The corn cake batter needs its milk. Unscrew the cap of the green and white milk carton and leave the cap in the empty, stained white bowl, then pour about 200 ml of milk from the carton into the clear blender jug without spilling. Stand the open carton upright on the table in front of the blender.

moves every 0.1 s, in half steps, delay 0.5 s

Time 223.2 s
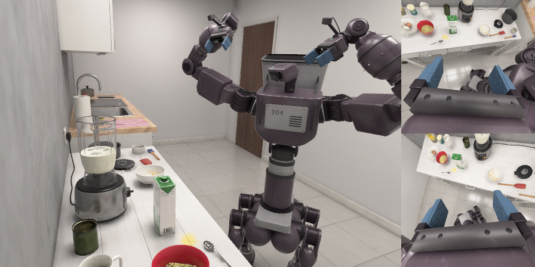C514 R518481585461573444425510565094e488503657 L606493511421562498493495600094e690528477

hold
R499506496 L499508498
R496522491502500499500e495520488 L496524491502500499500e510514493
R496540486e492540477 L495544488e513524483
R494552486502500499500e486554469 L496556486502500499500e509536476
R494556490e478558467 L496556491e507536477
R499544502500500500500e485550473 L499544502500500500500e502530478
R502534507e491544479 L502534507e498524477
R503534505e495544480 L503532505e494522476
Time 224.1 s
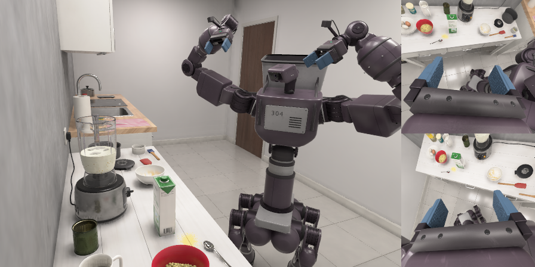C514 R518485584462574444425510565094e487504656 L605497510422562498493494600094e691530476

R503534505499500502500e501546488 L503530505499500502500e491518474
R504520514498500501500e515540500 L503516511498500501500e486508477
R507504519498500501500e516522511 L506498516496500501500e494492492
R505498512
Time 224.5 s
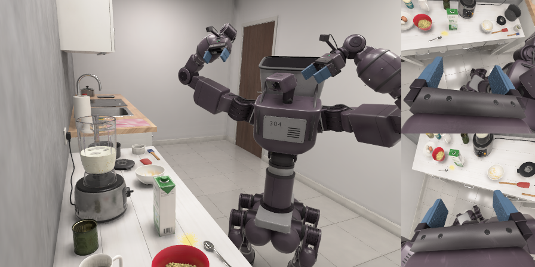C514 R517495582462574445425510565094e483516649 L604508508422562499493493600094e693537471

R503498505
hold
hold
R494508486502498501500e503504505
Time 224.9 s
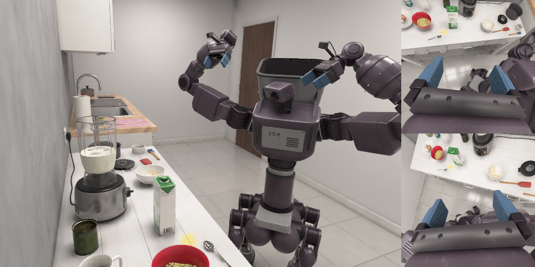C514 R518501584462573444425510565094e484526647 L605513510421562498493494600094e691541466

R490514478502494499500e507506512
R482528455507490498500e506506510 L499500502499502502500
R472540432513484498500e490504491 L494504498501502502500
R462552414515480498500e485502481 L493504496502502501500
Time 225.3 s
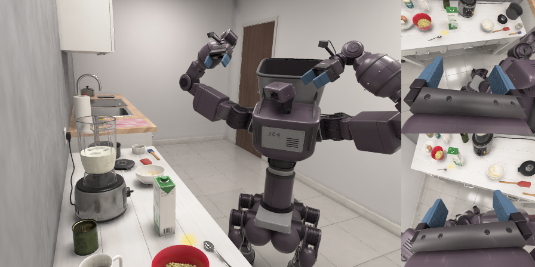C514 R518501585462573444425510565094e485526648 L605513511421562497493495600094e691539466

R458558405518476497500e472502465 L494502498502504501500
R458560405518476497500e459504447 L495500503
R458562401518480497500e455504433 L494504498501504502500
R456562398516486494500e454506427 L490504497503504503500
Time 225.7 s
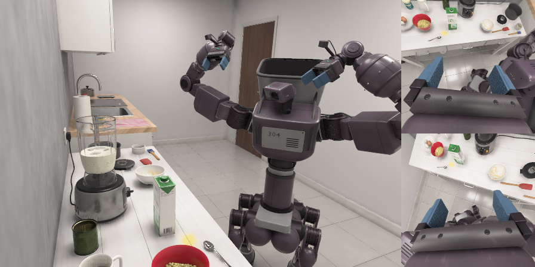C514 R515505578465576445421509561094e486527650 L605513511421561498494495600094e691540466

R456562400515494492495e452512414 L487504501503504503500
R458564401513506491500 L481504501505508505500
R458566399512518489490 L473508501508514509500
R459566397512530487500 L470510498509516511500
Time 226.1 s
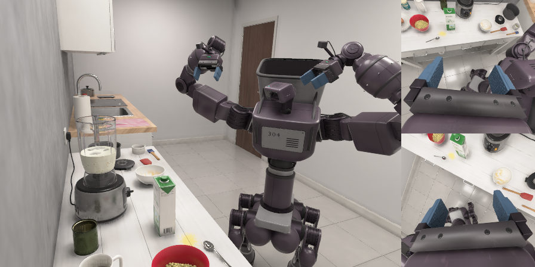C514 R506517558476583450412503547094e480528642 L604513511420561500496494600094e690541466

R461566397510540486495 L465510498509516513500
R466564401508552486500e478546381 L458510501510518515500
R469562406508560486494e492526404 L452512501513520518500
R471560411508562488500e500512419 L445516495516522523500
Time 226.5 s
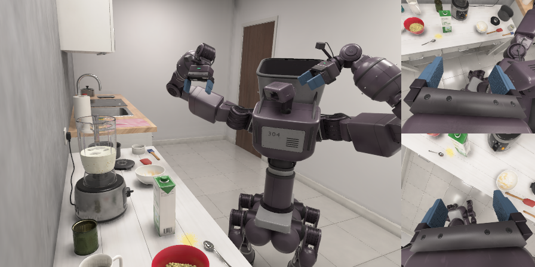C514 R497530537482590460412504547090e469530623 L601514511418558506501491600094e688544464

R472556415506564487494e506502427 L440516493516524525500
R474550424505566489500e509500432 L435518494518522526500
R477548427505568489494e510504434 L430520489519518528500
R479548428503568488500e514498435 L428524484519514528500
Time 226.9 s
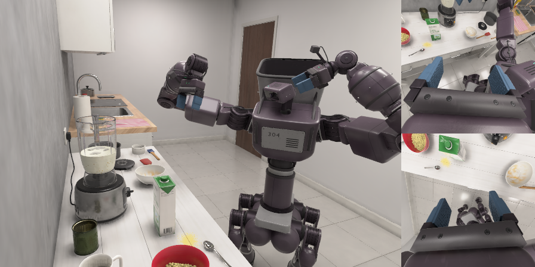C514 R489544515482595473432508573073e461543595 L592516511415548521516484598094e681553461

R479550428503568488495e516504436 L424528481517512528500
R478550429504566487500e517514434 L423532478517508528500
R480554432504566487495e520508437 L422536476516502525500
R480560432503566488500e521510441 L419544471514496523500
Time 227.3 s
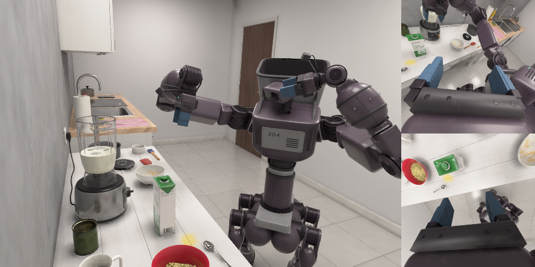C514 R483556497482597487474508596061e462544579 L579520509413528541535477591094e669569458

R482556439501562490500 L423544472512492518500
R488538463500540494500 L452532484507494510500e498520508
R494514486499516498500 L483510495e533468485
L504498501e551444475
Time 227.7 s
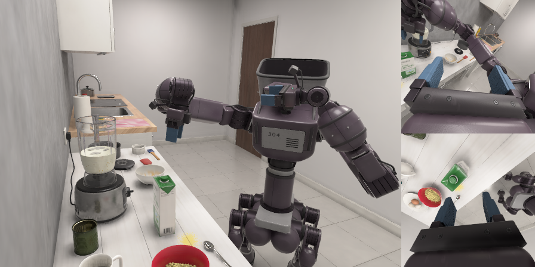C514 R479567482488599499524504597051e465545564 L562526505413504550547475584094e655589461

Le548442476
L499506498e543444479
Le538442484
Le535442487
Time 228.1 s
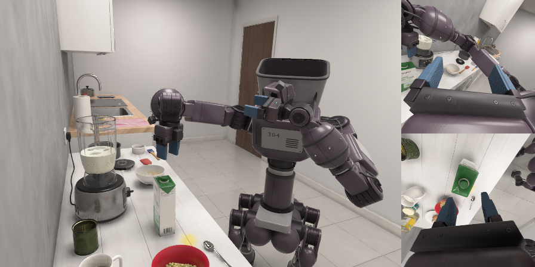C514 R475577471495600503557500582051e469549553 L549534499412491546547474584094e648601466

Le532444490
Le527448493
Le523452494
Le520454495
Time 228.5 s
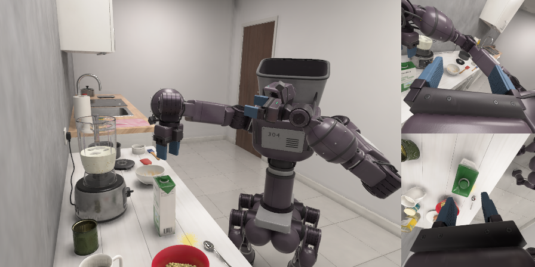C514 R475577471495600503557500582051e469549553 L549534499412491546547474584094e658589461

R500498500 L499500502e515460498
R496526491497516495500 L472522490503494503500e494486500
R490560476496534493500 L437550474507486506500e465514500
R486566475498532493500 L414574465507480506500e452510499
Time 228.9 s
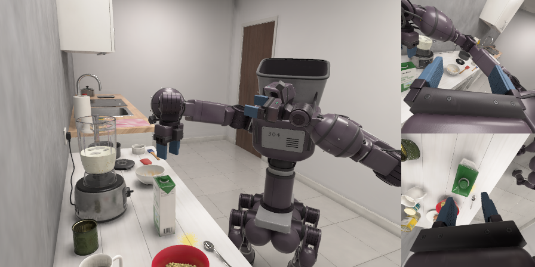C514 R476577471495600503557500582051e469549554 L549534499412491546547474585094e665577459

R492544483497522495500 L413580463503476503500
R499514496496512499500 L421578471500474500500e454434500
L424584474499470496500e445420505
L424598466496466491500e432420512
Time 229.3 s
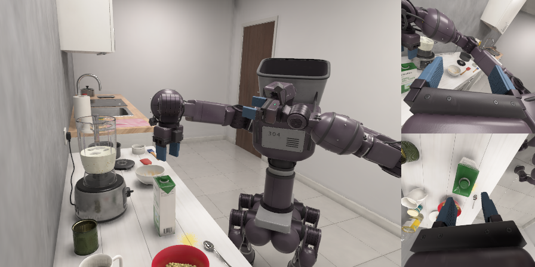C514 R475580470497600502564500577051e469549553 L545536498410489543544474586094e667570459

L425606462494464486500e418428518
L430604470492464483500e408442524
L432606475493464481500e402458530
L437610474491464479500e400474536
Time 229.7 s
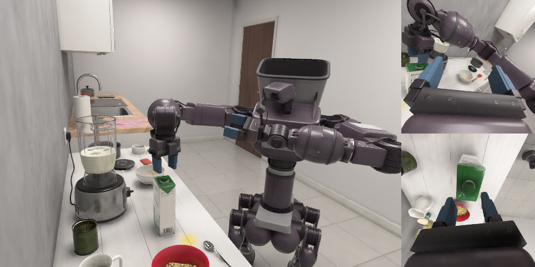C514 R474587467500600500574500567051e469554552 L527553491405486526529472592094e656566458

L442610477490466478500e401490541
L449608483490470478500e404502544
L454606487490472476500e410512547
L462604487490474476500e420522546
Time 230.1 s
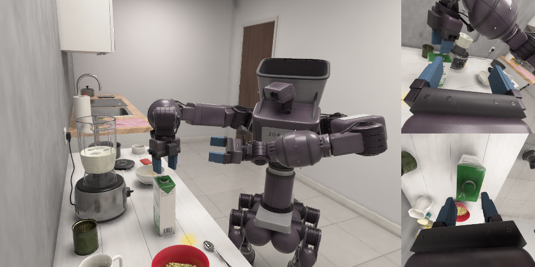C514 R474588467500600500574500567051e469554552 L511576484400496501502475597094e640553461

L467600491490478478500e429532544
L473594494491484481500e440538541
L478586496492488483500e455546533
L486566498493492488500e476552518
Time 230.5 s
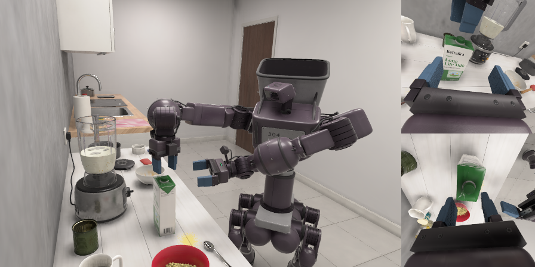C514 R474588467500600500574500567051e469554552 L499599479403510478476483596094e619552469

L492546500496496493500e489542509
L494524498499498496500e495520505
hold
hold
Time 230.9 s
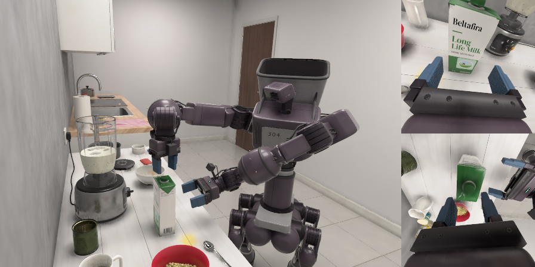C514 R474588467500600500574500567051e469554552 L492620476410522463461495592094e604559478

hold
R499504502500504500503 L493500496
R499508504500512500496 L486498490498500499500
R498514508500520500500 L475496485e494516507
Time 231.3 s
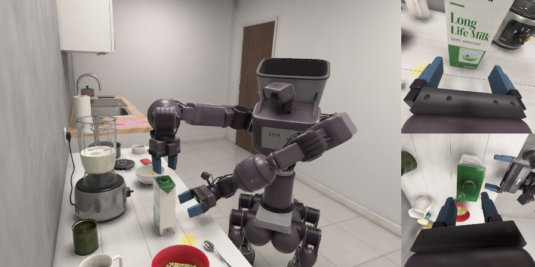C514 R474588467500600500574500567051e469554552 L491629476412526460458499591094e600567481

R497518510500524500495 L470494481e496526507
R496516507500522500505 L474496482e494522507
R496508505500516500500 L480496488e493510509
R499504504 L491498495
hold
